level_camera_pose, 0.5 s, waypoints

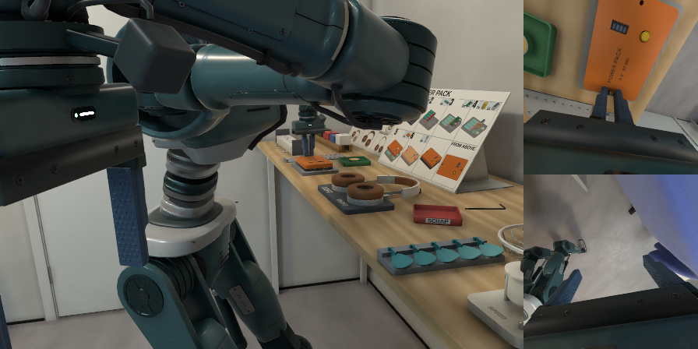R -118 125 226, 0 100 0, -28 0 -96, 110. L 159 302 1497, 0 100 0, -97 0 -24, 13. Base. Camera 1200, -1 24 97, 100 4 0
R470531307500600500472500404110 L540576624500600500403500476013 B500500500

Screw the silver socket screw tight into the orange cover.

L540576624499600500489500401013
